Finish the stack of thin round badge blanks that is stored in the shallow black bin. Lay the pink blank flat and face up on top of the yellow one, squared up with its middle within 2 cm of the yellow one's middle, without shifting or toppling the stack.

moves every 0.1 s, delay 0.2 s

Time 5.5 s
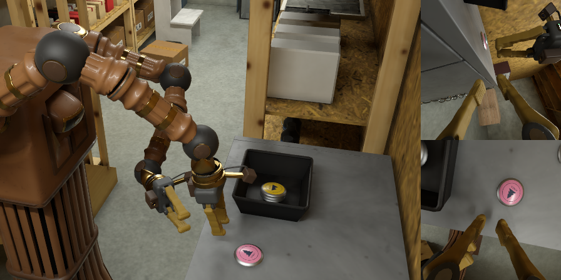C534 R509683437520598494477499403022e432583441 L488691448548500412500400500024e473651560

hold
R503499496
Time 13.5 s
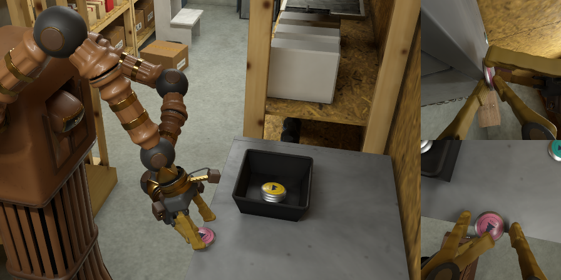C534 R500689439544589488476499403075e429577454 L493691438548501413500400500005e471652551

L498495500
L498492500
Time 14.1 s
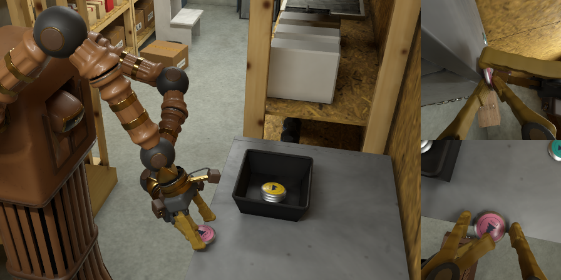C534 R500689439544589488476499403075e429577454 L493689438548501413500400499005e472649552

hold
hold
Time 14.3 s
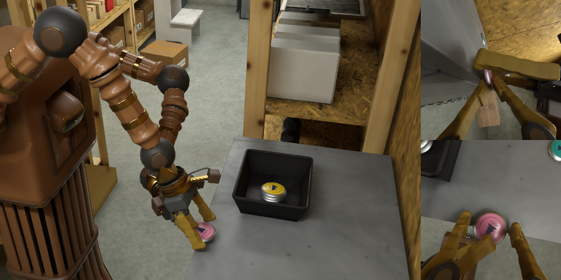C534 R500689439544589488476499403075e429577454 L493687438548501412500400499005e472649552

hold
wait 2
R498499501
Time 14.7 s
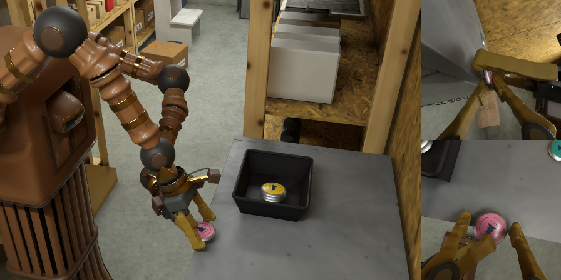C534 R500689439544589488476499403075e429577454 L493687438548501413500400500005e472649552

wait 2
R499500501500499500495
R499500501500499500471
hold
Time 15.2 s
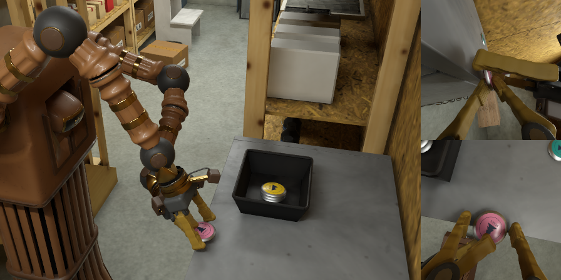C534 R500689439544589488476499403075e429577454 L493687438548501413500400500005e472649552

hold
hold
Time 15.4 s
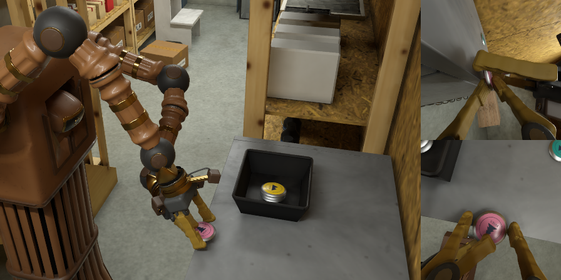C534 R500689438544589488476499403057e429577454 L493687438549501413500400500005e472649552

hold
hold
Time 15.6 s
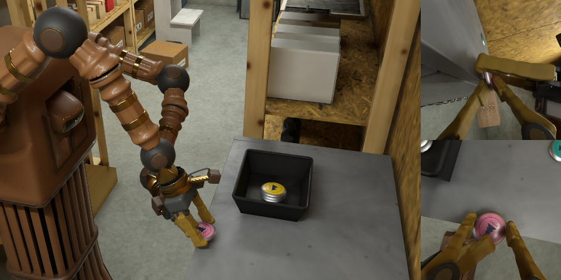C534 R500689438544589488476499403056e429577454 L493687439549501413500400500005e472649552

L498498500500500500514
L498498500500500500512
hold
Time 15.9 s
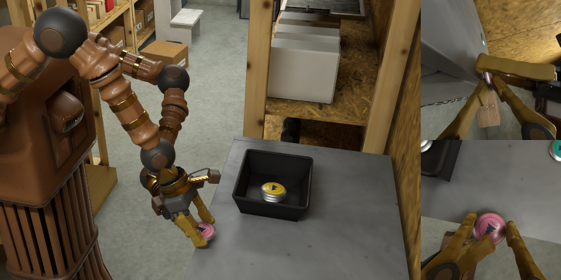C534 R500689439544589488476499403056e429577454 L493687439549501413500400499007e472649552

hold
R502498500 L496498504
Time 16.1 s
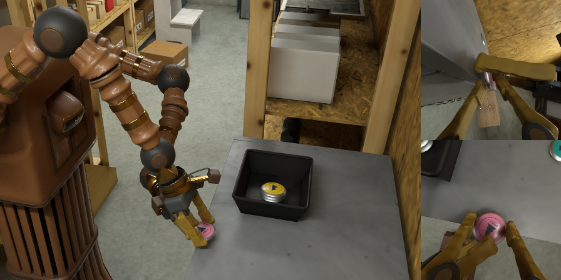C534 R500689439544589488476499403056e429577454 L493687438549501413501400499018e472648552

R509496498 L492498511
R517490497 L488498519
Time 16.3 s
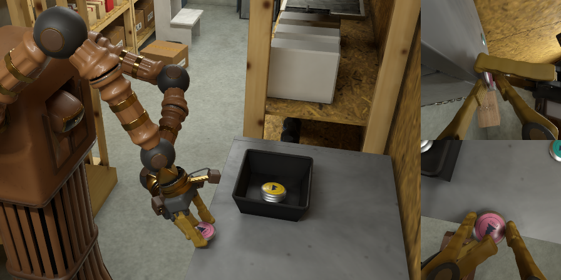C534 R501689438544589488476499403056e429577454 L493687439549501413501400499018e472648552

R523482497 L484499527500500499505
R525469500500498500500 L483499530500500499504
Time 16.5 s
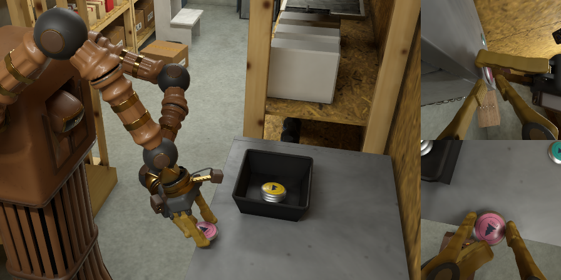C534 R503689438544589488476499403056e429577453 L492687440549501413501400499018e472648553

R522456506500496499500 L483499529
R522452517500494499500 L485499524
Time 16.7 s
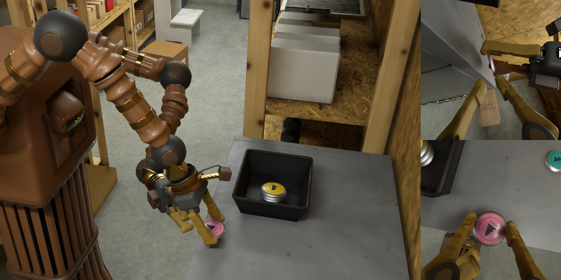C534 R508684437544589488477499403056e429577451 L489687447549501413500400499022e473648559

R525459530500492499500 L487499519
R531472542500492500500 L490499513
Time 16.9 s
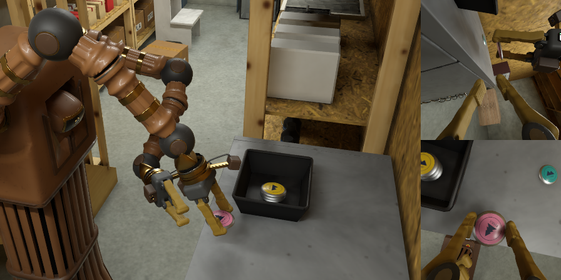C534 R512675439545589490480499402056e427574449 L486687451549501413500400499022e474647562

R535487550500492500500
R536496554500492500500 L497499503499500500505
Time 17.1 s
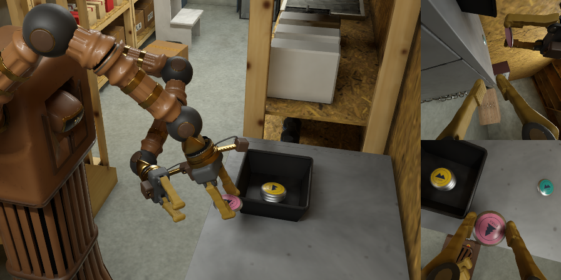C534 R518669446545589492485499401056e427575451 L485687454549501413500400499022e474647564

R535500554501492499500
R531500550501493499500
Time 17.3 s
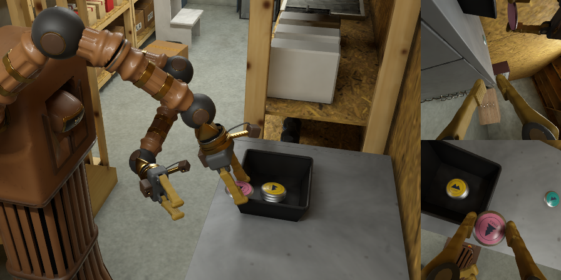C534 R523669453545589493488498401056e429576452 L484687455549501413500400499022e474647565

R525500543501494499500 L498499500500500500497
R519500534500495499500
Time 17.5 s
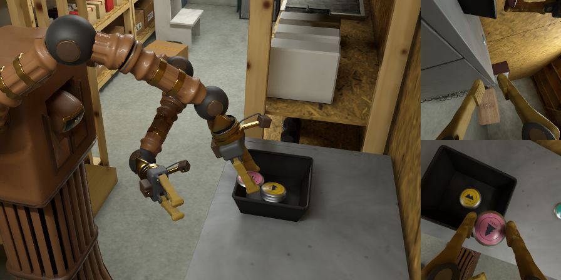C534 R530669462545589496493499400056e433581456 L484687455549500413500400500027e474648565

R513500525
R507499517 L498499500500501500507
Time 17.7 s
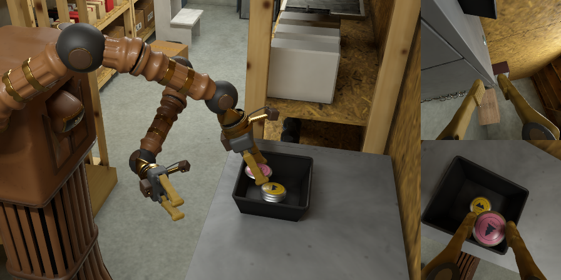C534 R534669470545589498497499400056e436586460 L484687455549501413500400500027e474648565

R502499509
hold
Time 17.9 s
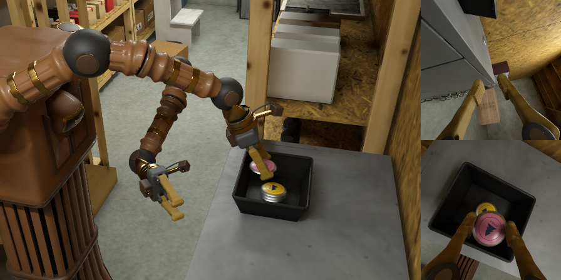C534 R537669474546589498498499400056e438591463 L484687455549501413500400499024e474648565

hold
hold
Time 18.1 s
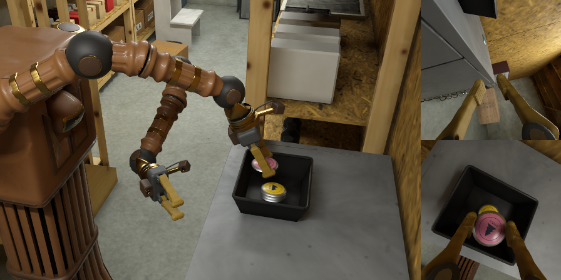C534 R538669475546589498498499400056e439592463 L484687455548501412500400499024e474648565

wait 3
R497498500
hold
R497499500
R497499500
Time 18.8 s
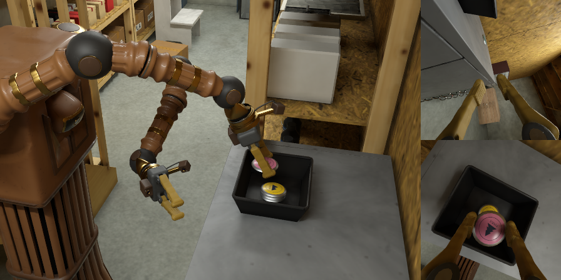C534 R538669475546589498498499400056e439592463 L484687455548501412500400499024e474647565

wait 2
R500505501
R504512501500499500500
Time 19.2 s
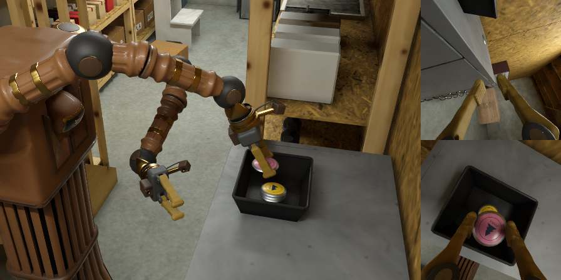C534 R538669475546589498498499400056e439592463 L484687455548501412500400499024e474647565

R508521501500499499500
R510526501500498498500
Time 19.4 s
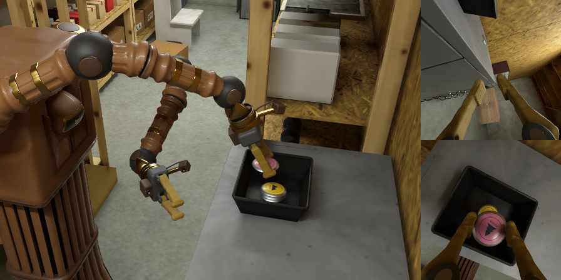C534 R539670475546589498498499400056e440594463 L484687455548501412500400499024e474647565

R507527501
R503524501
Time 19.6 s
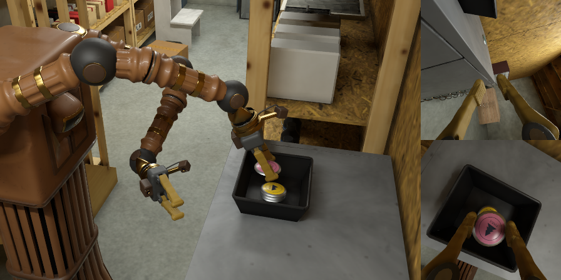C534 R541674475546589499499499400056e442599463 L484687455548501412500400499024e474647565

R499519501
R497513501
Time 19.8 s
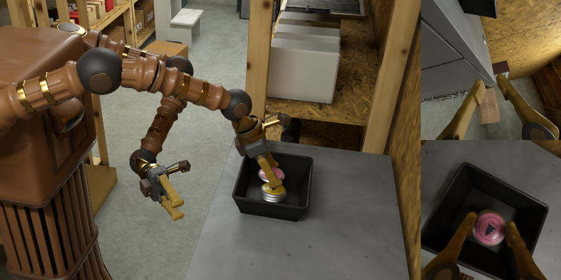C534 R543678475546589499500499400056e443601463 L484687455548501412500400499024e474647565

R496507501
hold
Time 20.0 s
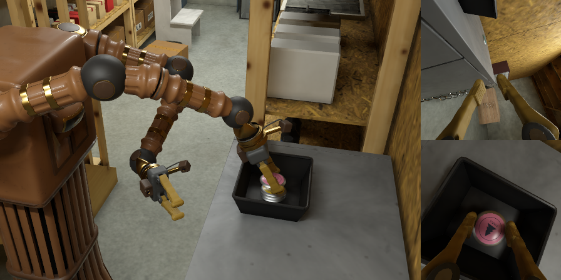C534 R544683475547588499500499400056e444605463 L484687455548501412500400499024e474647565

hold
hold
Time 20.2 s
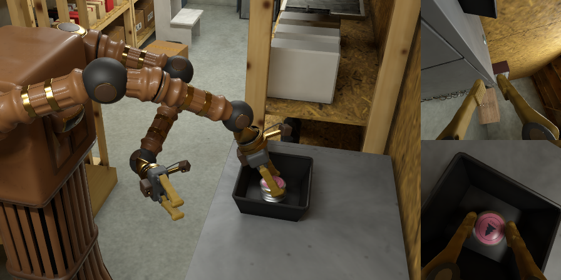C534 R544684475547588499500499400056e445605463 L484687455548501412500400499024e474647565

R495500501
R495501501
R495503501
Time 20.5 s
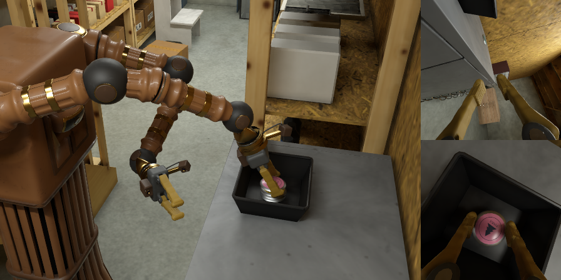C534 R544684475547588499500499400056e445606463 L484687455548501412500400499024e474647565

R495503500
R495503500
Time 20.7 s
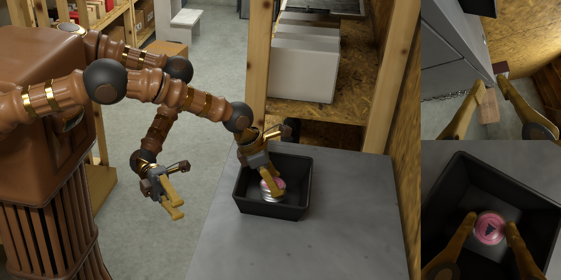C534 R544685475547588499500499400056e445606464 L484687455548501412500400499024e474647565

R495503500
R495503500
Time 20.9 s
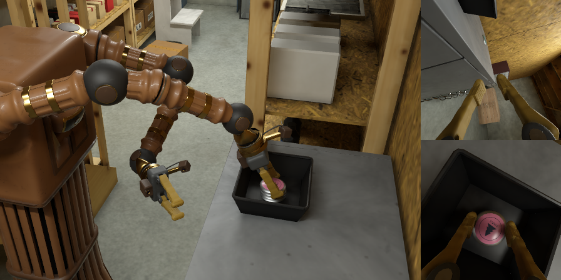C534 R544686475547588499500499400056e445606464 L484687455548501412500400499024e474647565

R495503501
R495503501
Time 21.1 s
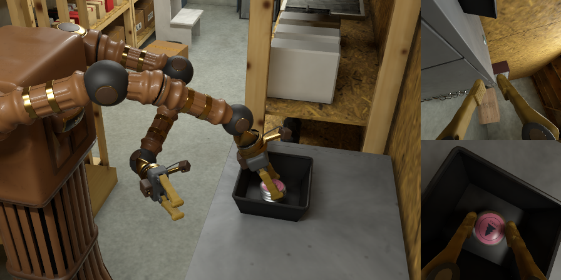C534 R544686475547588499500499400056e445607463 L484687455548501412500400499024e474647565

R495498501 L499499501
hold
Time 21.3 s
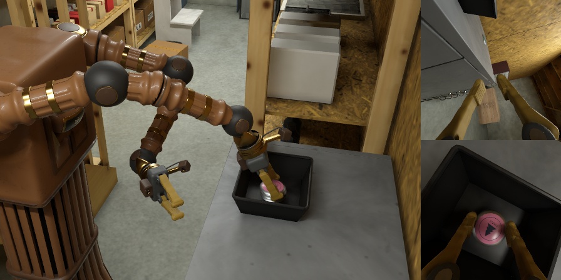C534 R544687475547588499500499400056e445607463 L484687455548501412500400499024e474647565

hold
hold
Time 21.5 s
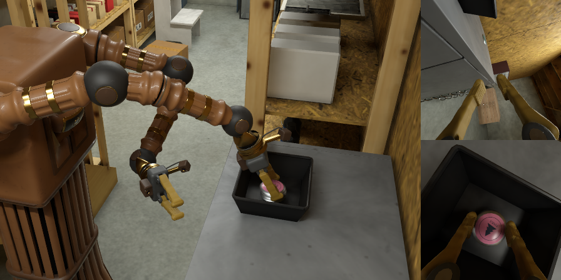C534 R544687475547588499500499400056e445607463 L484687455548501412500400499024e474647565

hold
hold
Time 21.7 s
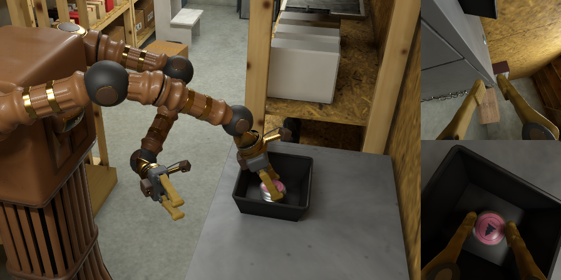C534 R544687475547588499500499400056e445607464 L484687455548501412500400499024e474647565

hold
R495499501
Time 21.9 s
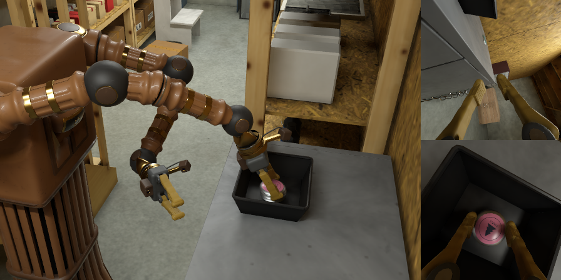C534 R544687475547588499500499400056e445607464 L484687455548501412500400499024e474647565

R496500501
R497501501
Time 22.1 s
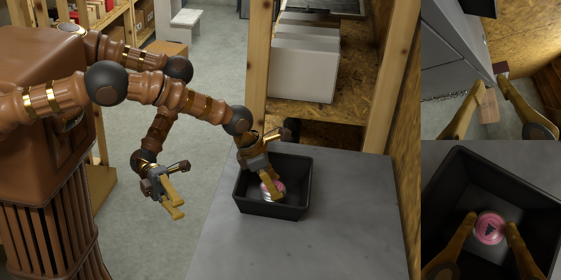C534 R544686475547588499500499400056e445607464 L484687455548501412500400499024e474647565

hold
R498501500
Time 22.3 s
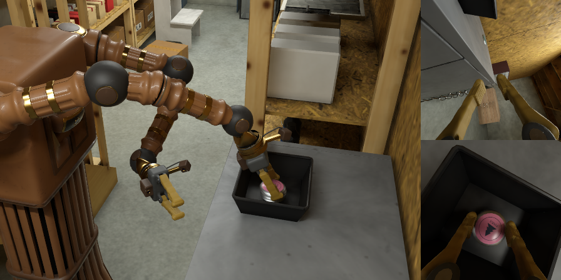C534 R544687475547588499500499400056e445607464 L484687455548501412500400499024e474647565

hold
hold
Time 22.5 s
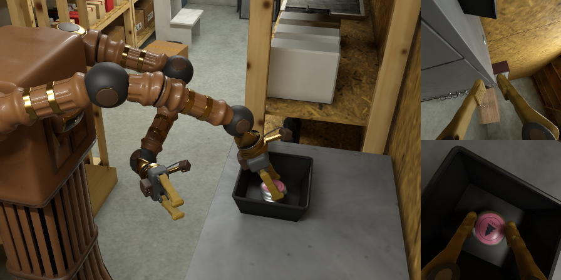C534 R545687475547588499500499400056e445608464 L484687455548501412500400499024e474647565

hold
hold
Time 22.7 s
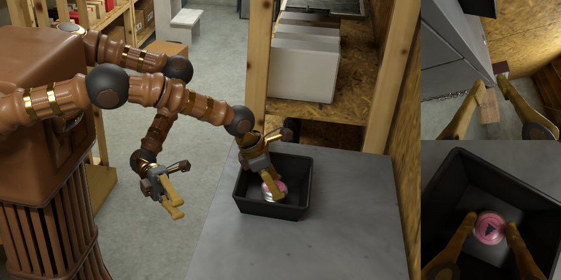C534 R545687475547588499500499400056e446609463 L484687455548501412500400499024e474647565

R495500501500500500514
R495500501500500500504
R495500501
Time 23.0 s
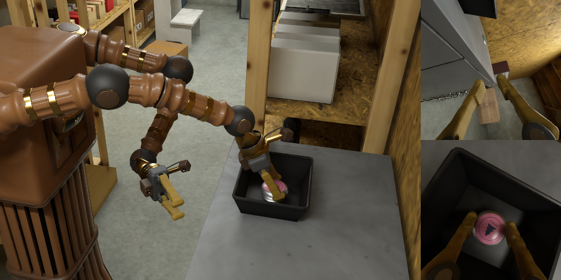C534 R545687475547588499500499400056e446609463 L484687455548501412500400499024e474647565

hold
hold
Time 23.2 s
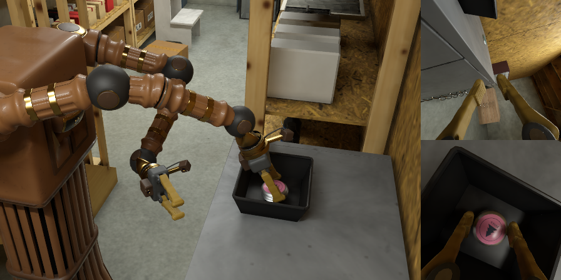C534 R545687475547588499500499400065e446609464 L485687455548501412500400499024e474647565

hold
R494498500500500500514
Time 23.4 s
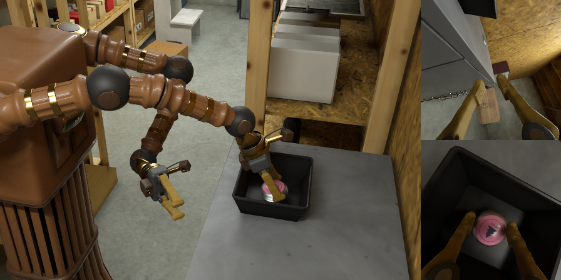C534 R545687475547588499500499400060e446609464 L484687455548501412500400499024e474647565

hold
hold
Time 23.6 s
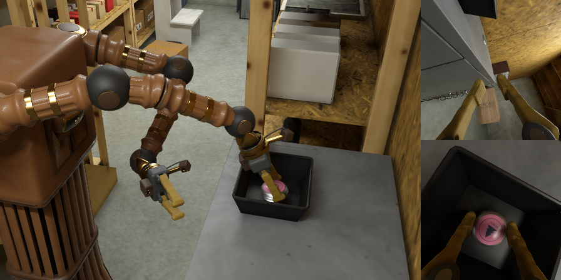C534 R545687475547588499500499400060e446609464 L484687455548501412500400499024e474647565

hold
R494494501
